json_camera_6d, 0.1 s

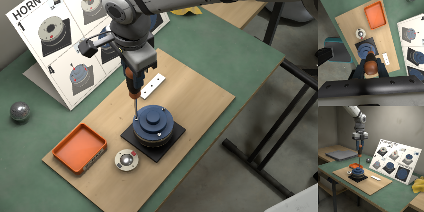R -54 -62 942, 0 54 84, -58 -69 44, 29. Camera 1014, 1 -54 -84
{"arm": {"position": [-0.054, -0.062, 0.942], "rotation": [-0.816, 0.486, -0.313, -0.578, -0.690, 0.435], "gripper": 0.029}}

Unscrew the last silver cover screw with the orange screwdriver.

{"arm": {"position": [-0.054, -0.060, 0.945], "rotation": [-0.814, 0.488, -0.315, -0.581, -0.688, 0.435], "gripper": 0.000}}
